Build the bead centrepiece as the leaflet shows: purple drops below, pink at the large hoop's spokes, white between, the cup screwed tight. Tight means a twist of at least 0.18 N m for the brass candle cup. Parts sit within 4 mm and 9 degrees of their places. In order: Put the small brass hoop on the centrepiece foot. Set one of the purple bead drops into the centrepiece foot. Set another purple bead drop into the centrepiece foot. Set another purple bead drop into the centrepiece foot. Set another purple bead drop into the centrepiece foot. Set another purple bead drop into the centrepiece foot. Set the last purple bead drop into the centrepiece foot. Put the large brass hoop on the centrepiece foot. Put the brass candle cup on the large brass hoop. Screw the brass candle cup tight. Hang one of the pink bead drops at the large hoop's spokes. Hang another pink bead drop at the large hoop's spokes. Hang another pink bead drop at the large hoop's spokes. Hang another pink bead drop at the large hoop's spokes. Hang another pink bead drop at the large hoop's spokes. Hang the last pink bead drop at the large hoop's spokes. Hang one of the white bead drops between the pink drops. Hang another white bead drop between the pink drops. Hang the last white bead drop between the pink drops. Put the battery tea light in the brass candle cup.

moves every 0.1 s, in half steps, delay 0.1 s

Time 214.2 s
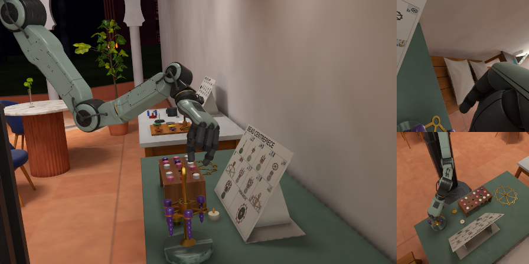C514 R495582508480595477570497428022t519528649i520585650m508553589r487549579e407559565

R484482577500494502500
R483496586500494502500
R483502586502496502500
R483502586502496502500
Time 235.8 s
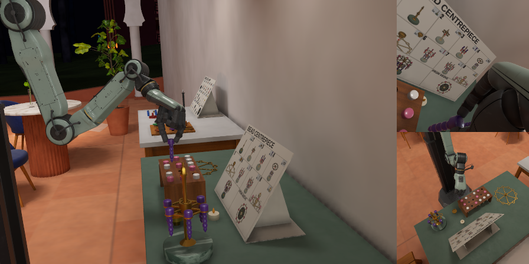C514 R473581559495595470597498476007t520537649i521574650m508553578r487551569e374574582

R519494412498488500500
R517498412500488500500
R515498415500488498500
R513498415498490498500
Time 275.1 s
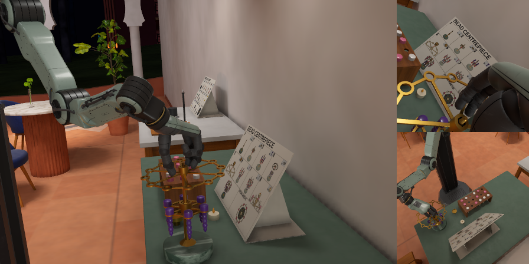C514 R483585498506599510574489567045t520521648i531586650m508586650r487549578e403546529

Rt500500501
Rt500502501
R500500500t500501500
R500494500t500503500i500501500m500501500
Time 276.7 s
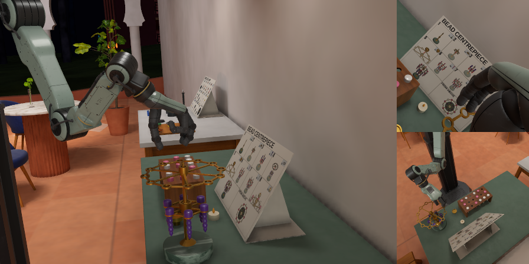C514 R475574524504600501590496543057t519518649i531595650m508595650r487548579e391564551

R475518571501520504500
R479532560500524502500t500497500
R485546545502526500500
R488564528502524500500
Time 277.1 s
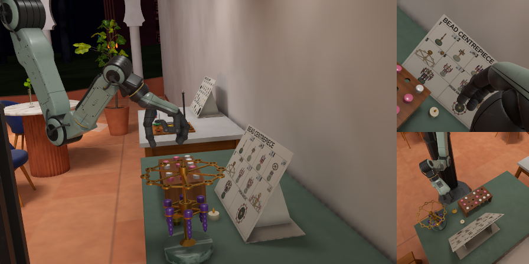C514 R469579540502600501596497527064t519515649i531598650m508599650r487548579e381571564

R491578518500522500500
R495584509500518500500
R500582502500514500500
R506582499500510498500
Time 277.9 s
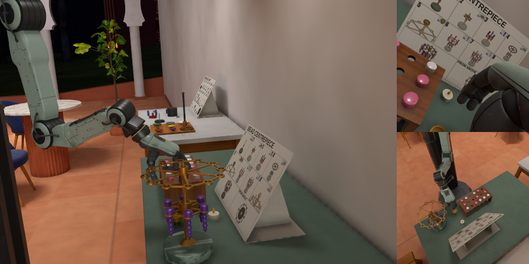C514 R470613544503600501600497503065t519514649i531598650m508599650r487548579e364576577

R515582490
R513572490
R509560491
R505542493
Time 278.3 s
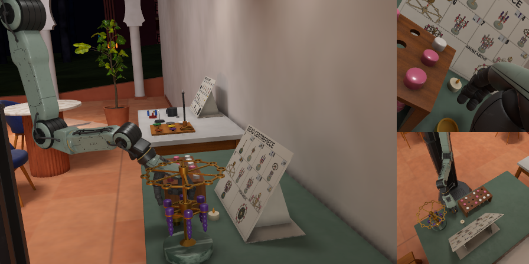C514 R473631542503600501600497502065t519514649i531598650m508599650r487548579e365575576

R503524495
hold
R500502500
R500500500
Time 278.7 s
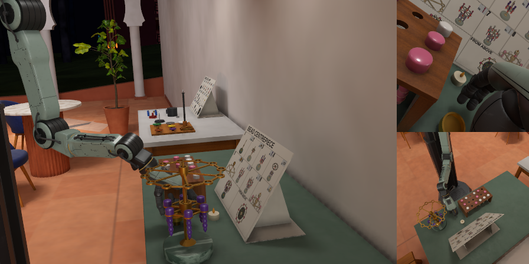C514 R474637541503600500600497502065t519514649i531598650m508599650r487548579e366575576

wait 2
R500502500
R500504500t500501500i500499500m500498500
R500508500
R502512500t500502500
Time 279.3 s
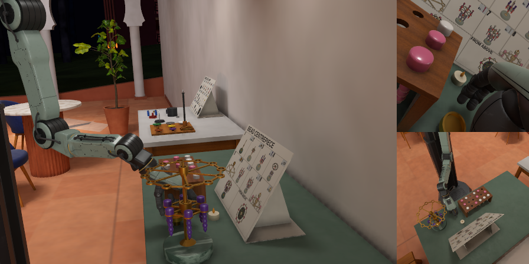C514 R474638541503600500600497502065t519514649i531598650m508598650r487548579e366575576

R502516502t500502500
R502518502t501508499i500496499m500496499r500500499
R502516500t500502500i500497500m500497500r500500501
R500514500t500504500i500498500m500497500r500501500
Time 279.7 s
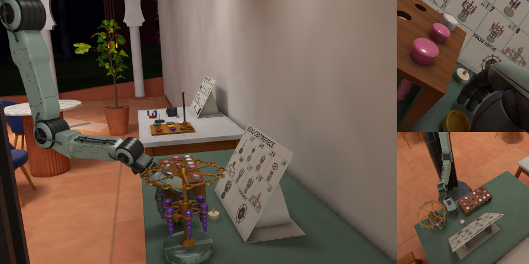C514 R474641541503600500600497502059t519518649i531596650m508596650r487548579e366575575

R498510500t500499500i500499500m500499500r500500501
Rt500499500
hold
Rm500501500
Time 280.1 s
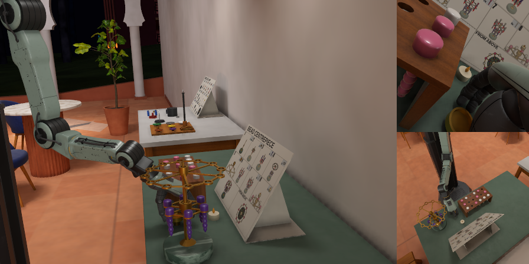C514 R474643541503600500600497502055t520519648i531594650m508593650r487548580e366575575

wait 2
R498500500t500503500i500497500m500497500
Ri500498500m500499500r500500499
Rt500501500i500499500r500501500
Rt500503500i500497500m500497500
Rt500506500i500493500m500493500
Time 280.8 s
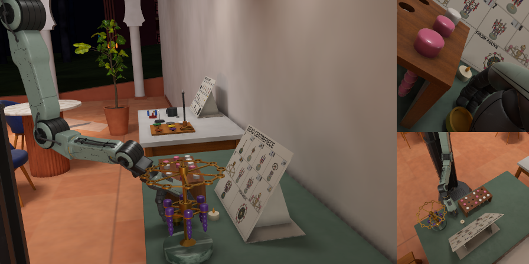C514 R474643541503600500600497502052t520521649i531592650m508593650r487548579e366575575

Rt500509500i500491500m500490500
Rt500511500i500490500m500490500r500499500
Rt500499500i500499500m500497500
Rt500504499i499499499m500499499r500500499
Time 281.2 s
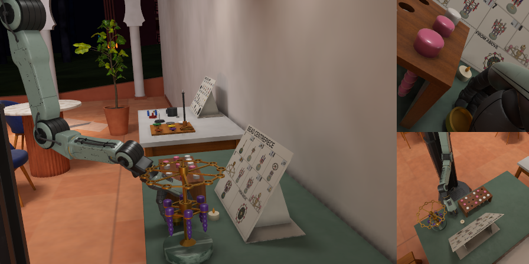C514 R474643541503600500600497502039t520526649i531584650m508584650r487548580e366575575

Rt501510498i499497499m500498498r500500496
Rt501514497i499495499m500496498
Rt501512498r500500496
Rt501513498i500493499m500493499r500500497
Rr500500497
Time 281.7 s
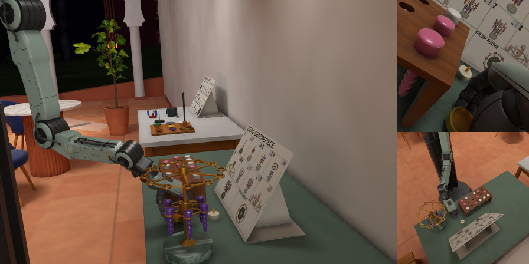C514 R474643541503600500600497502039t520527648i530585650m508585649r487548576e366575575

Rr500500497
Rr500501497
Rr500501497
hold
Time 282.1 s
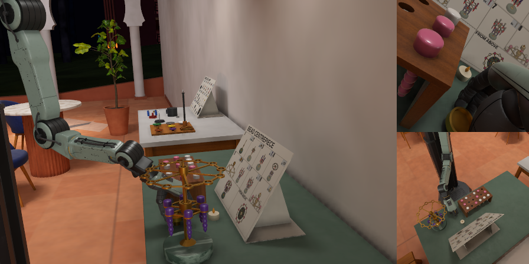C514 R474643541503600500600497502038t520527649i531584650m508584650r487549572e366575575

Rr500501497
R498498500
R498494500
R500488502r500502499
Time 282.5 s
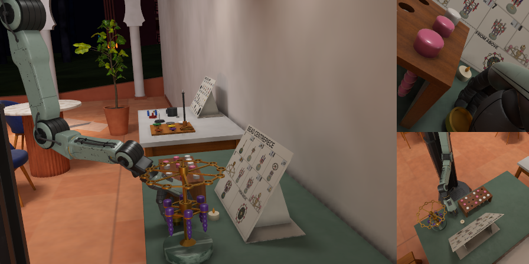C514 R474643541503600500600497502038t520527649i531584650m508584650r487550568e366575575

R500484502
R498480502
R498476500
R500476500
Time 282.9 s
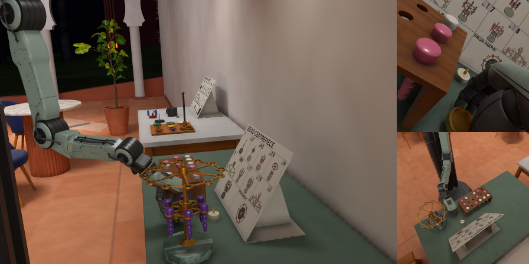C514 R473640542503600500600497502038t520527649i531584650m508584650r487552567e365575576

R498482500
R498488500
R498494500
R498496500
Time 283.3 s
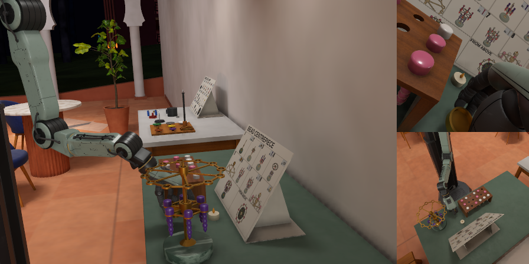C514 R473636542503600500600497502038t520527649i531584650m508584650r487552567e365575576

hold
hold
hold
R500494500
R500490500
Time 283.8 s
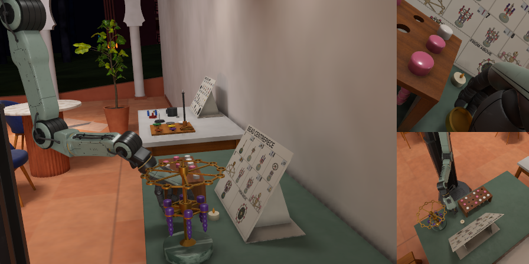C514 R473635542503600500600497502038t520527649i531584650m508584650r487552567e365575576

R498486500
R496480501
R496474503
R496472503
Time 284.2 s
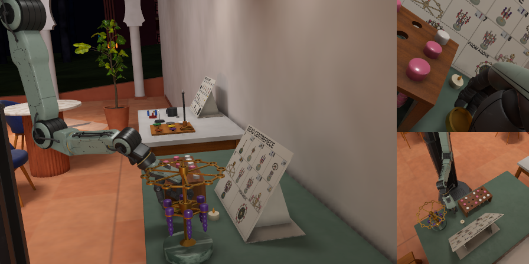C514 R472632542503600500600497502038t520527649i531584650m508584650r487552567e364576576

R496474503
R496476503
R498482502
R500490502500498502500
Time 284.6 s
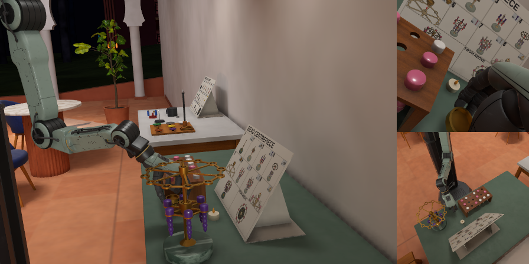C514 R472626542503600500600497502038t520527649i531584650m508584650r487552567e364576577

hold
hold
hold
hold
R498490500
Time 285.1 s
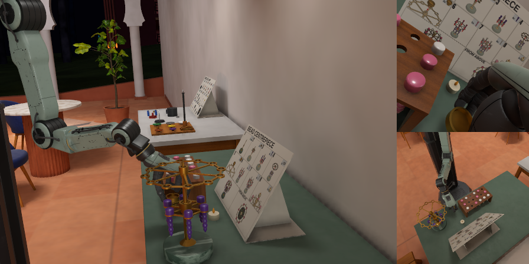C514 R472626542503600500600497503038t520527649i531584650m508584650r487552567e364576577

R496480501
R494464501
R492446501500498500500
R494426501
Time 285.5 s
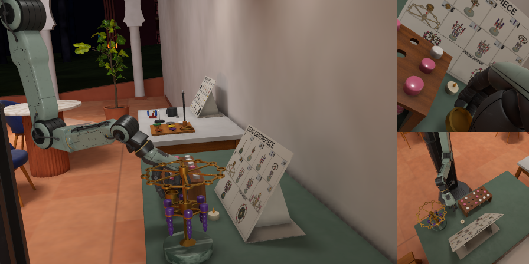C514 R471621543503600500600497503038t520527649i531584650m508584650r487552567e364576577

R496416499500496500500
R496414499502494500500
R496414501502494502500
R496414501500492502500
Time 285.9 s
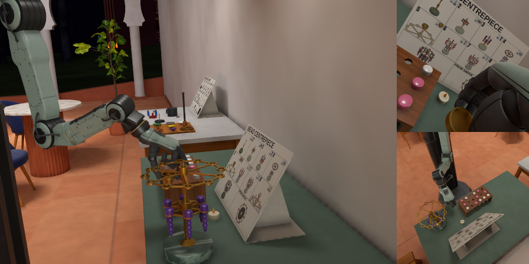C514 R470604543503600500600496506038t520527649i531584650m508584650r487552567e366575575

R496414499500488500500
R500414488500484500500
R506416477500480502500
R513426466500476502500
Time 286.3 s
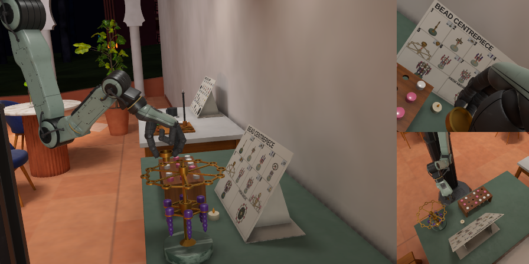C514 R469585542504600500599496515038t520527649i531584650m508584650r487552567e374573570

R514440457502472502500
R515460453502470502500
R514476449500470500500
R516484447500470500500
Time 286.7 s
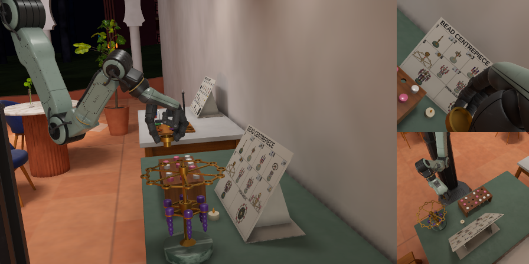C514 R471572533503600501594497535038t520527649i531584650m508584650r487552567e387567557

R518488445500470500500
R522492444500470500500
R524496444500470500500
R521496442500470500500
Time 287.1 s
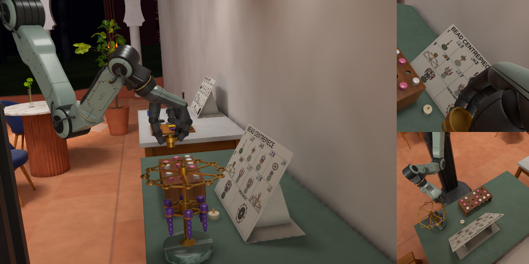C514 R475570521502600502583497556038t520527649i531584650m508584650r487552567e396559545

R521496440500472500500
R521500440498472500500
R521506442498472498500
R521514450500474498500
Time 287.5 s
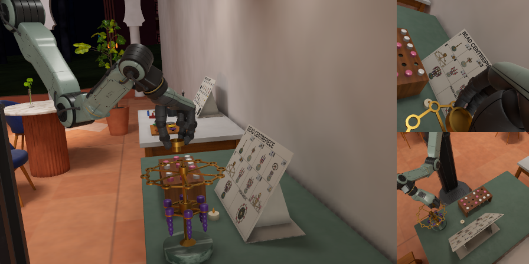C514 R480570508501600503568497574038t520527649i531584650m508584650r487552567e405548534

R516518457500478500500t502512498i498494499m499493497
R509514470498486500500
R503506483498492498500
R501500494498496498500
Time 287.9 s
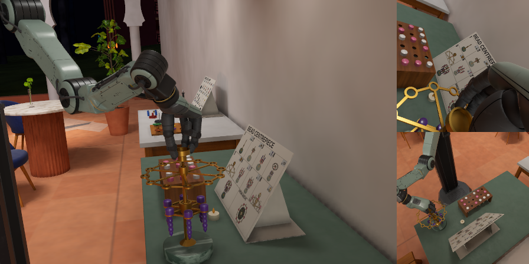C514 R483574498501600504554497584038t521527649i530584650m508584650r487552567e411537526

R500498500
hold
hold
Rt500513497
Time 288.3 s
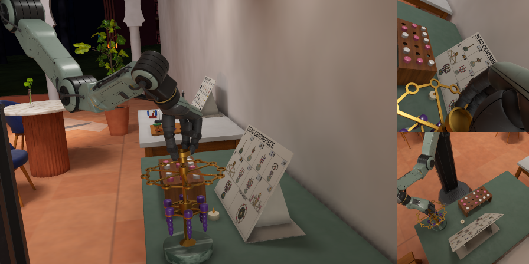C514 R484574497501600503553497585038t521527649i530584650m507583649r487552567e411536525

R500500502502500502500
R500500502503500506500
R500500502503500506500
R500502502503500506500
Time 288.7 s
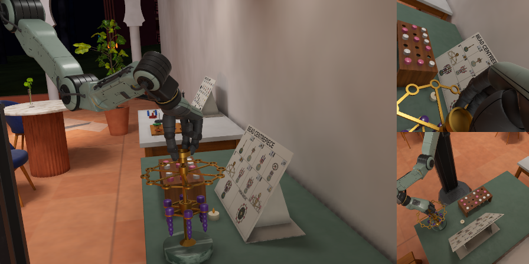C514 R484574497499600504553497585038t521527649i530584650m507584649r487552567e412535525

R500502502503500504500t499513497m501494498
hold
hold
hold
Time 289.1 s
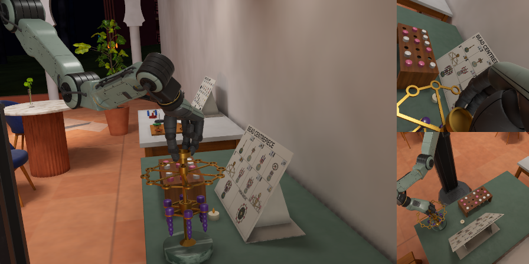C514 R484575498497600506553497585038t520527648i530584650m508584649r487552567e413533524

R498500500
R500502500
R500504500
R500504500
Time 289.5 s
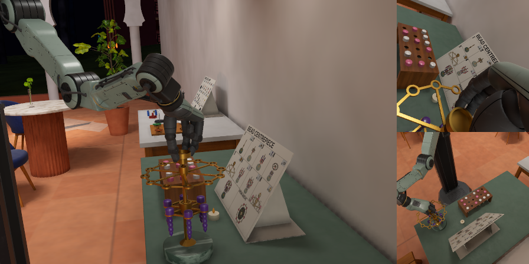C514 R484575498497600506553497585038t519527648i530584650m508584649r487552567e413533524

R498504500
hold
hold
hold
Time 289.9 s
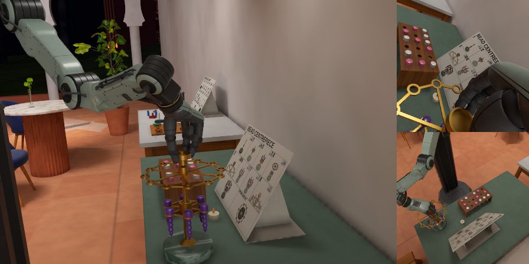C514 R484576498497600506553497585038t519527648i530584650m508584649r487552567e413534524

R500500500
R500502500
R500502500
R500502500
R498504500
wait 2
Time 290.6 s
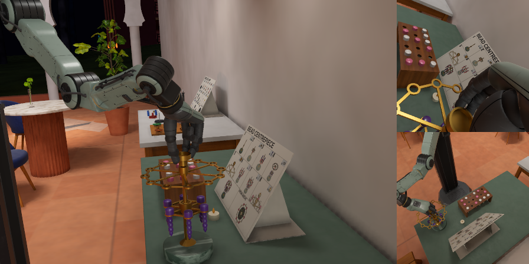C514 R484577498497600506553497585038t519527648i530584650m508584649r487552567e413534524

R500504500500508500500
R500504500500516500500
R498504500500526502500
R498504500500534502500
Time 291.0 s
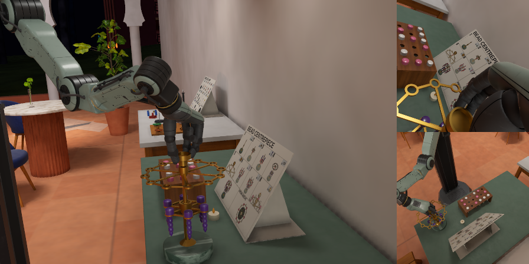C514 R484577498498600506558496582038t519527648i530584650m509584649r487552567e411536525

R498504500500536500500t502512498i500494498m499493498
R498504500500536500500
R498504500500536500500
R498504500500536500500
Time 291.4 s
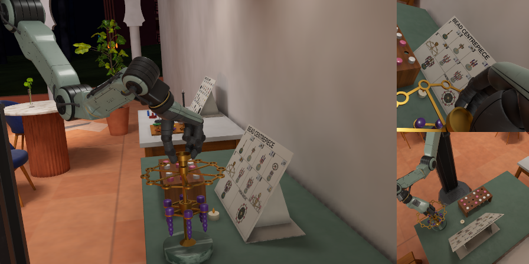C514 R484577498499600507577497564038t519527648i531584650m508585649r487552567e406544529

R498502500500536500500
R498504500500536500500
R498504500500538500500
R498502502500538500500
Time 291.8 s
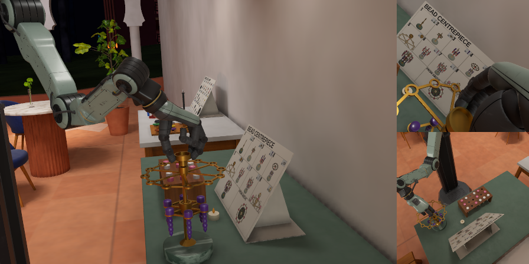C514 R484577498501600507592496540038t519527648i531584650m508585649r487552567e401551534

R500502502500536500500
R500504500500536500500
R498504500500536500500
R500504502500536500500
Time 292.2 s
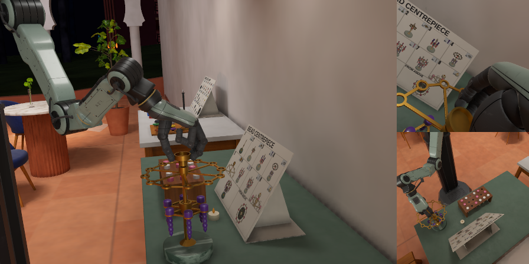C514 R484577498503600506599496513038t520527648i531584649m508584649r487552567e397556540

R500504502500536502500
R498502502500536502500
R498504502500536500500
R498504502500536500500
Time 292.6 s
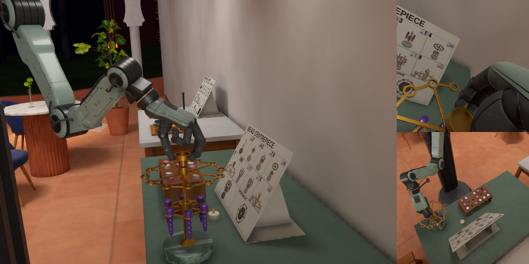C514 R485577498504600505599497485038t520527648i531584649m508584649r487552567e394560545

R500502502500536500500
R500502502500536500500
R500504502498536500500
R500502502498536500500
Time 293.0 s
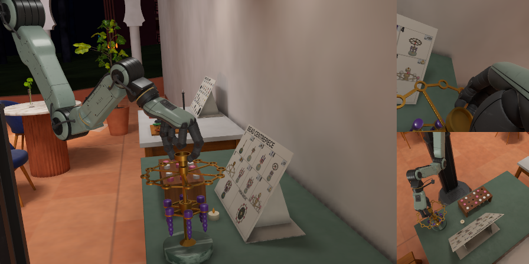C514 R485577497506600504591496458038t519527648i531584649m508584649r487552567e393563550

R500502502500536502500
R500502502500536502500
R500502502500536500500
R500502502500536500500
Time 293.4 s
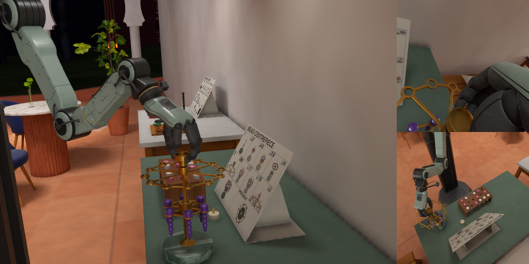C514 R485577497506600502576497435038t520527648i531584649m508584649r487552567e394564554

R500502502500536500500
R500502502500536500500
R500502502498536502500
R500502502498534502500
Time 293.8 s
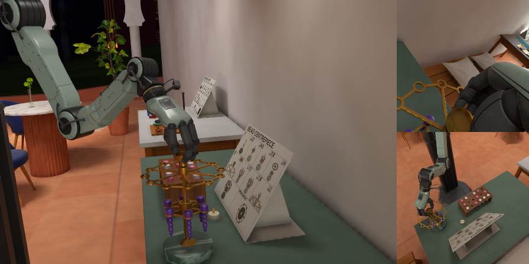C514 R485577497508600501554496416038t520527648i531584649m508584649r487552567e396564557

R500502502500534500500
R500502502500536500500
R500502502500536502500
R500502502500536502500
